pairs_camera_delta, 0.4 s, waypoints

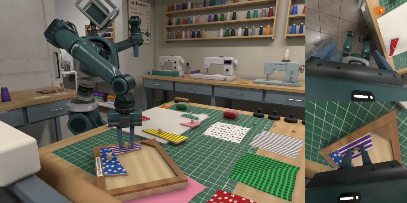R -91 147 732, 1 96 27, 100 -2 5, 28. L -109 -304 1377, 1 97 24, 18 23 -96, 110. Base. Camera 1201, -1 -97 -24

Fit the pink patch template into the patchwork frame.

R: position x=+30 y=-56 z=+17 rotation rx=+0.1 ry=-10.7 rz=-2.9 grip=+5 | L: position x=+0 y=+0 z=+0 | base forward=+0 left=+0 turn_left=+0.0
